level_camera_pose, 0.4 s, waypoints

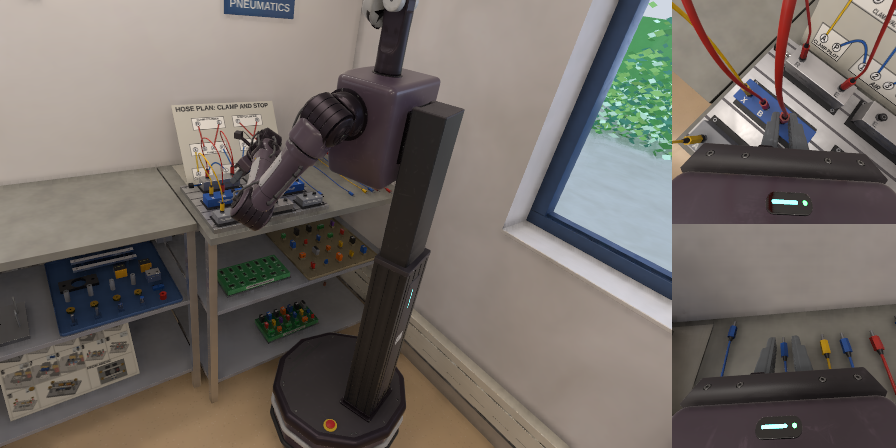R -58 724 1876, -48 58 66, 81 0 58, 22. L -264 666 1356, -54 82 19, 33 0 94, 12. Base. Camera 1612, 7 51 86, 99 -14 0
R485681719452558566581500558022 L434667589446582519533500594012 B500500500

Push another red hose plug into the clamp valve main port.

R486681719452558566581500559022 L433669589446582519534500594000
